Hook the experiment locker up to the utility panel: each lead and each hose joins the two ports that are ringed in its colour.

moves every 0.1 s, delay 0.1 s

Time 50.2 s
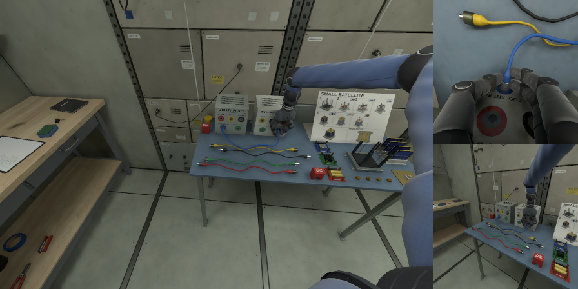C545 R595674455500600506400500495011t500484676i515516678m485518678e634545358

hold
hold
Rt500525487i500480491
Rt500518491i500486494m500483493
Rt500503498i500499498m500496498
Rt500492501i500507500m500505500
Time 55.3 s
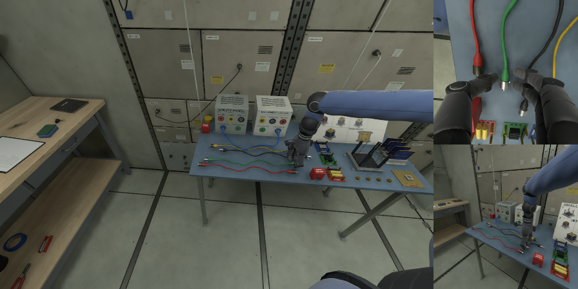C545 R604683404502600501503499600029t500474677i515525678m485525678e667554328

R499504499
R499503499
R499500499
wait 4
Rt500501500
Rt500504500i500496500m500496500
Rt500511500i500489500m500489500
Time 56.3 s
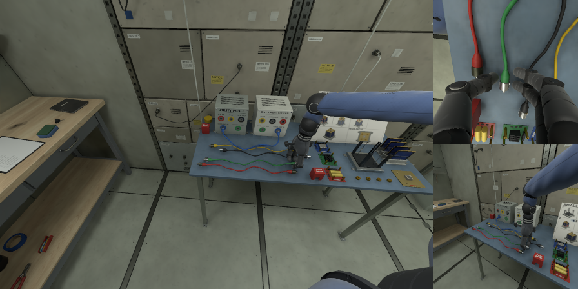C545 R604685404502600501502499600029t500474677i515525678m485525678e667555329

Rt500506498i500495499m500495499
Rt500513495i500490496m500490496
Rt500516492i500489495m500487494
R499500499t500515494
Rm500487496
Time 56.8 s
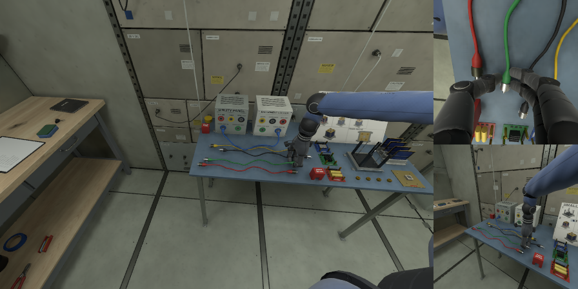C545 R604685404502600501502499600013t500482675i515516676m485519677e667555329

hold
hold
hold
R498493500
R497486501501499499500
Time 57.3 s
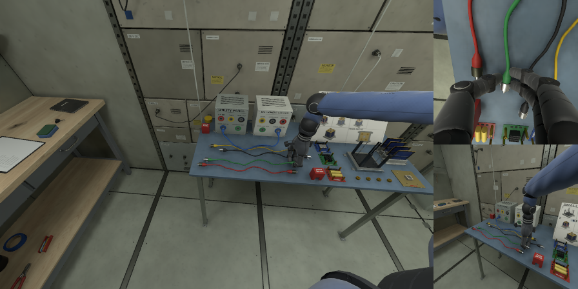C545 R604685404502600501502499600012t500483675i515516676m485519678e667555329

R494480505501492499500
R490478509500485499500
R486479513499481500500
R485482516499481499500
R484484517500481499500e486488515
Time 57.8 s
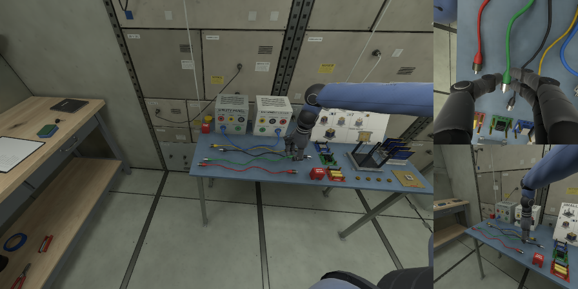C545 R600675408502600502484498599012t500483675i515516676m485519678e665551331

R483486518500481499500
R483487519500481499500
R482488519500481500500
R482490520501481500500
R482492520501481499500
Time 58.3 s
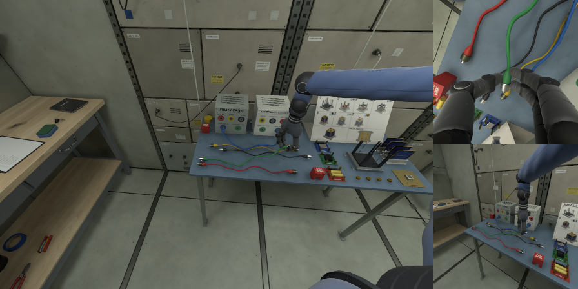C545 R591667418503600503450499586012t500483675i515516676m485519678e656545340

R482493520501481499500
R482494521501481499500e483493515
R482496521500481500500e481494516
R481497522500481500500e480495516
R483500522501481499500e480496515
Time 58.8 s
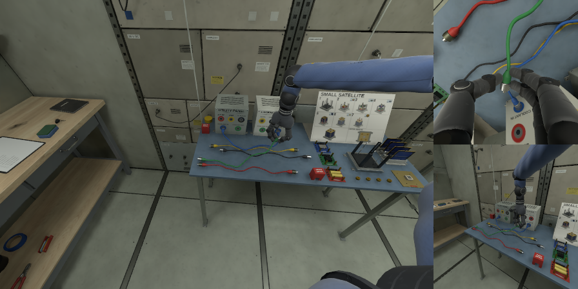C545 R582664430502600504422499563012t500483675i515516676m485519678e646543349

R484501522501481499500
R484504522501481500500
R485507522501481500500
R487511520501481500500
R489514519501481500500
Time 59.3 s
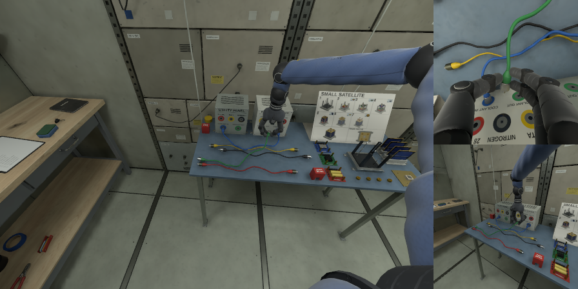C545 R573666442501600506405500531012t500483675i515516676m485519678e634541357

R494514514501481500500
R497511508502482500500e494502504
R499506502501489500500
hold
R500500499
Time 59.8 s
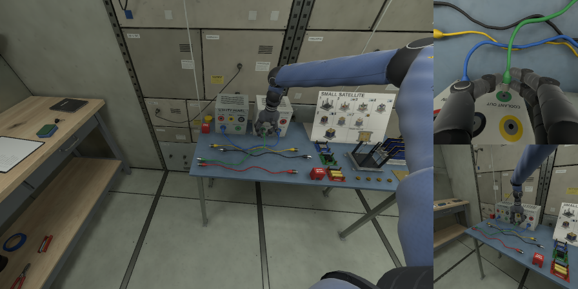C545 R570672449500600507400500501012t500483675i515516676m485519678e627543361

R500500499501500500500
hold
hold
hold
hold
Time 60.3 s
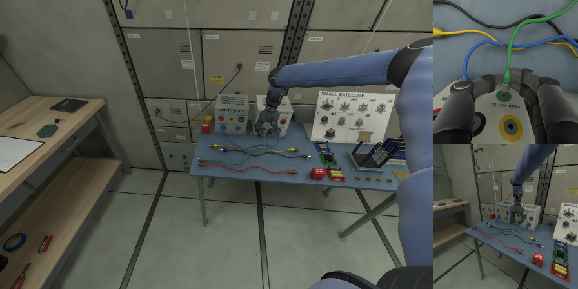C545 R570672449500600507400499500012t500483675i515516676m485519678e628543361

R499501502500499500500
R499503505500498500500
R499505506
R499505506500498499500
R499503505
R500502505
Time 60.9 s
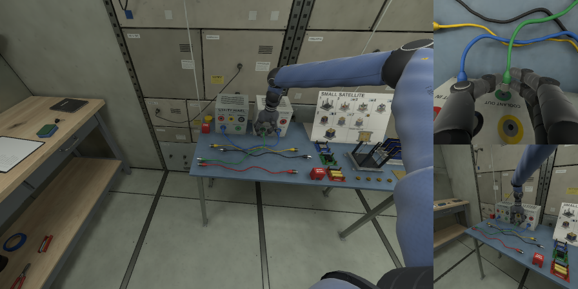C545 R570674452500600507400500498012t500483675i515516676m485519678e625544362

R500502503
R500501503
R499500503
R499500503
hold
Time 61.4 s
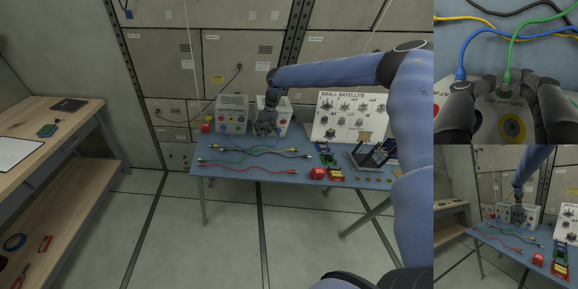C545 R570675454500600507400500497012t500483675i515516676m485519678e623545364

R500499501
hold
hold
R499500503t500517493i500488496m500484494
R499500505t500523489i500483493m500479491
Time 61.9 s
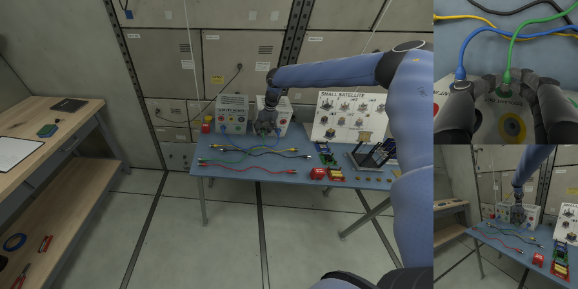C545 R570675455500600507400500497012t500483675i515516676m485519678e623545364

R500499506t500524488i500482492m500478491
R500499506
R500499507
R500499509
hold
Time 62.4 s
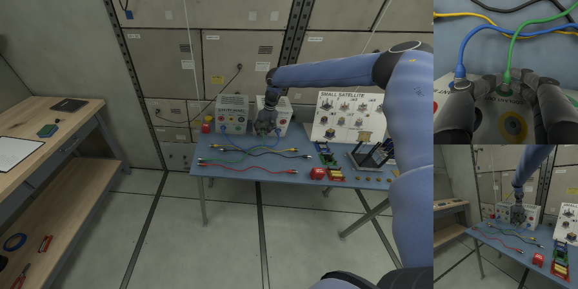C545 R571675456500600506400500497011t500484675i515516676m485519678e622546365

hold
R499499503
R499500501
R499500499
R499500498
